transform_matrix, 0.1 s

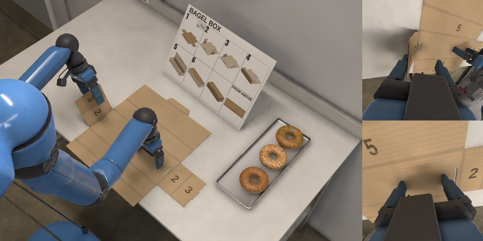R 476 -90 15, 0 0 -100, -1 -100 0, 94. L 478 187 115, 0 -37 -93, 0 -93 37, 71. Base. Camera -57 -720 1356, 44 39 -81, 67 -74 0
right matrix: 1.000 -0.009 0.004 0.476 -0.009 -1.000 -0.001 -0.090 0.004 0.001 -1.000 0.015; gripper: 0.094
left matrix: 1.000 0.001 -0.001 0.478 0.001 -0.930 -0.368 0.187 -0.001 0.368 -0.930 0.115; gripper: 0.071
base: 0.000 0.000 0.000

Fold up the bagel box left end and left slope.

right matrix: 1.000 -0.008 0.000 0.476 -0.008 -1.000 -0.002 -0.090 0.000 0.002 -1.000 0.010
left matrix: 1.000 -0.008 0.000 0.480 -0.008 -0.965 -0.264 0.159 0.003 0.264 -0.965 0.101; gripper: 0.070
base: 0.000 0.000 -0.001
